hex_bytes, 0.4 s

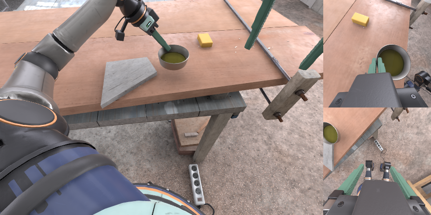R 197 164 241, 0 100 0, 79 0 -62, 80. L 16 342 525, 57 81 16, 48 -16 -86, 5. Camera 533, 0 81 59, 100 0 0

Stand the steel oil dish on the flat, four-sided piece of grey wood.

8008008008008008000005336465A56F87BD962FFF
